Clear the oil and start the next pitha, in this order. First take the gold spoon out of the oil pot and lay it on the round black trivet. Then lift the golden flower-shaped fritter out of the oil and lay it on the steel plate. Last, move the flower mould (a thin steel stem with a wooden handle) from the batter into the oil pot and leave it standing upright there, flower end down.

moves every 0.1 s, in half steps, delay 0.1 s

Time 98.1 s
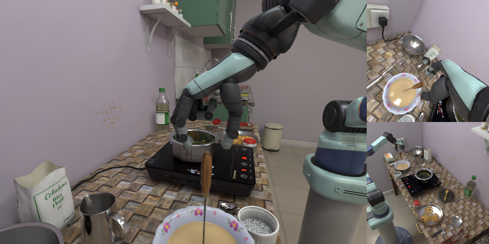C516 R512530321500600500400500510046t515516624i523578625m506577625r490540566l478539560e632505326

R501504499t500501500
R503510497
R503516497t500504500i500498500m500498500r500500499l501500499
R501522496500498500500t500502500i500497500m500497500r499500500l501500500
R500530497t500504500i500498500m500498500r500500499l500500499
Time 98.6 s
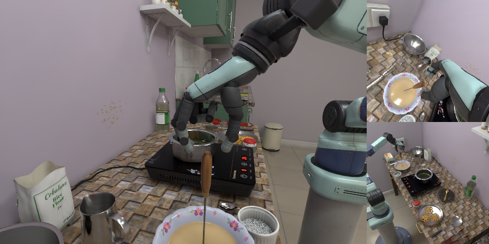C516 R512532320500600500400500510043t515519624i523577625m506576625r490540566l479539559e632506326

R500536497t500502500i500497500m500497500r500500501l500500501
R500540497t500503500i500498500m500498500r500500499l501500500
R500540497t500501500i500497500m500498500r500500501l500500501
R500538497t500504500r500500499l500500499
R501532499t500499500i501500500r500500501l500500501
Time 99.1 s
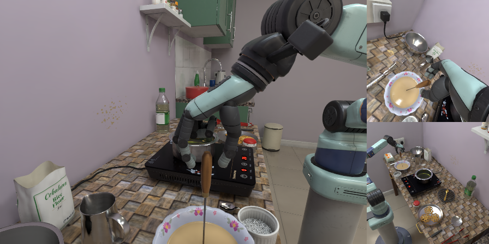C516 R512540320500600500400500509035t515522624i523572625m506572625r490540566l479539559e634509324

R501524499t500504500i500498500m500498500r500500499l500500499
R501518499t499499500i500499500m500499500r500500501l501500500
hold
Rl500500501
hold
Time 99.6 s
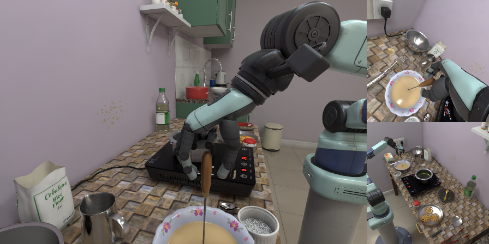C516 R512543320500600500400500509034t515522624i524571625m506571625r490540566l479539559e634510324

hold
R499500501t500503500i500499500m500499500r500500499
Rt501507499i500497500m500497500r500500498l501500498
Rt500505500i500495500m500495500r500500499l501500500
Rt500504500i500495500
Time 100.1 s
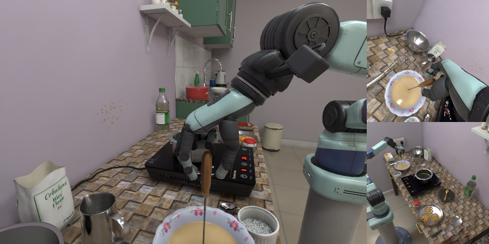C516 R512544320500600500400500509028t515526624i524569625m506569625r490540565l479539559e634510324

Rt500503500i500495500m501495500r500500501l500500501
Rt500503500i500495500m501495500
Rt500503500i500495500m500495500
Rt500503500i500495500m500495500
Rt500503500i500495500m500495500
